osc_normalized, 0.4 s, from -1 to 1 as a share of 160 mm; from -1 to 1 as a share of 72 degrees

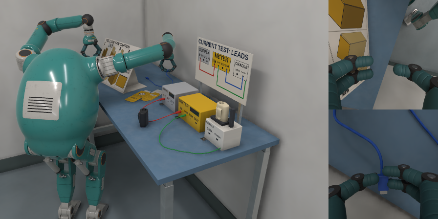R 535 -504 67, 0 -1 -100, 23 97 -1, 8, tips 0 -15 129, 12 7 130, -12 13 131. L 383 -30 188, 0 0 -100, -73 68 0, 29, tips 0 24 129, 12 -23 131, -12 -23 131. Base. Camera -1303 -711 668, 89 11 -43, 13 -99 1

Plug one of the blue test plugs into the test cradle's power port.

[-0.406, -0.103, 0.100, 0.000, -0.003, -0.470, 1.00, 0.000, 0.000, 0.000, 0.000, 0.000, 0.000, 0.000, 0.000, 0.000, 0.000, 0.000, 0.000, 0.000, 0.000, 0.000, 0.53, 0.000, 0.000, 0.000, 0.000, 0.000, 0.000, 0.000, 0.000, 0.000, 0.000, 0.000, 0.000]
